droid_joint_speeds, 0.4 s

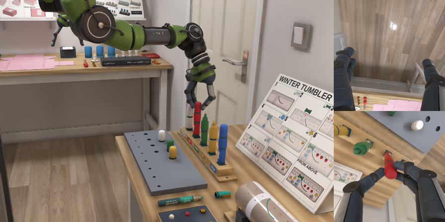R joints -13 19 68 -34 -76 -103, 596 -146 141, -4 8 -100, -53 84 9, 13, tips 0 -15 145, 12 16 146, -12 14 146. L joints 65 31 64 -38 -110 -74, 253 741 238, 0 0 -100, -100 0 0, 126, tips 0 75 145, 12 -74 147, -12 -74 147. Torso joints 841. Base. Camera 72 -1178 519, 34 88 -33, 93 -36 2

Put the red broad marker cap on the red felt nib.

[-0.01, 0.01, -0.06, -0.01, 0.04, 0.03, 1.00, 0.000, -0.013, 0.006, 0.000, 0.013, 0.007, 0.000, 0.009, 0.006, 0.00, 0.00, 0.00, 0.00, 0.00, 0.00, 0.00, 0.000, 0.000, 0.000, 0.000, 0.000, 0.000, 0.000, 0.000, 0.000, 0.000, 0.000, 0.000, 0.000]
